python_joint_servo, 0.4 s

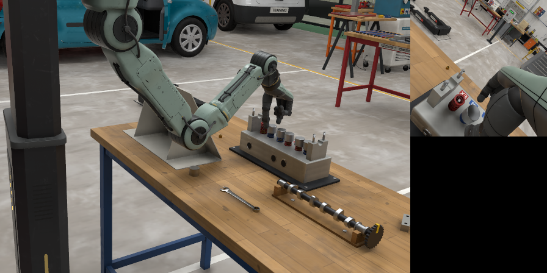R joints -14 33 96 5 -92 -7, 715 197 1004, 0 0 -100, 92 38 0, 34, tips 19 19 149, 20 92 150, 8 52 89, -13 48 80. Torso joints 656. Base. Camera -233 -1195 1549, 41 84 -35, 91 -42 7
arm.servo_j([-0.245, 0.576, 1.668, 0.087, -1.601, -0.114])
arm.gripper.move(0.034)
arm.move_thumb(0.019, 0.019, 0.149)
arm.move_index(0.020, 0.092, 0.150)
arm.move_middle(0.008, 0.052, 0.089)
arm.move_ring(-0.013, 0.048, 0.080)
torso.move(0.656)
base.move(0.000, 0.000, 0.000)

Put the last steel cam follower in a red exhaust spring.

arm.servo_j([-0.178, 0.515, 1.877, 0.201, -1.768, -0.226])
arm.move_thumb(0.019, 0.020, 0.149)
arm.move_index(0.020, 0.093, 0.150)
arm.move_ring(-0.013, 0.048, 0.079)
